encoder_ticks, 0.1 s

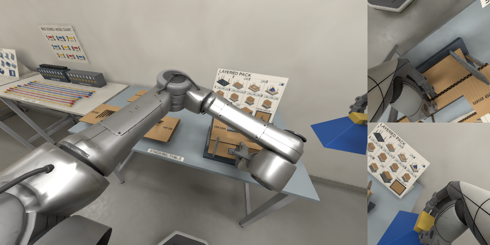R joints 59 107 -46 127 78 -60 52, 566 -452 310, 11 -1 -99, 99 -6 11, 32, tips 14 25 134, 26 73 135, 7 74 135, -11 46 60. L joints 96 9 -83 104 -129 95 114, 511 -139 123, 98 -3 -18, 18 0 98, 2, tips 16 -38 133, 25 -55 135, 6 -56 135, -11 -47 60. Torso joints 695. Base. Head 14 41. Camera 136 17 551, 73 19 -66, 25 -97 0
2714,3261,1526,3493,2934,1370,2641,32,14,25,134,26,73,135,7,74,135,-11,46,60,3143,2154,1102,3228,580,3125,3341,2,16,-38,133,25,-55,135,6,-56,135,-11,-47,60,695,0,0,2048,2211,2518

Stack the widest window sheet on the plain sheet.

2715,3261,1528,3493,2936,1368,2640,18,18,54,125,24,59,130,6,60,130,-11,45,61,3104,2135,1063,3205,552,3096,3351,0,9,-61,125,23,-46,132,6,-50,132,-11,-47,60,695,0,0,2048,2210,2518
